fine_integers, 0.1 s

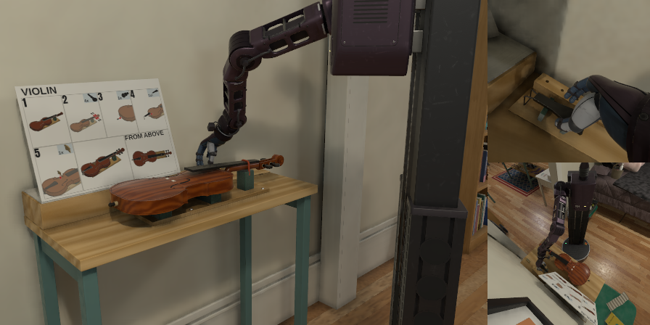R 547 -342 870, 16 20 -97, 77 -63 0, 40, tips 13 14 104, 20 66 105, 5 66 105, -9 34 56, -18 32 50. Base. Camera 68 1067 1248, 23 -94 -24, -97 -24 -1
54711,-34179,86957,-27193,-12890,-3538,3955,1273,1360,10433,1964,6585,10542,516,6565,10519,-866,3352,5572,-1756,3243,5016,0,0,0

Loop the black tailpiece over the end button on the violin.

54848,-33915,85764,-27192,-12979,-3607,3975,1286,1343,10434,1967,6579,10544,517,6577,10520,-872,3353,5580,-1717,3245,5021,3,7,0
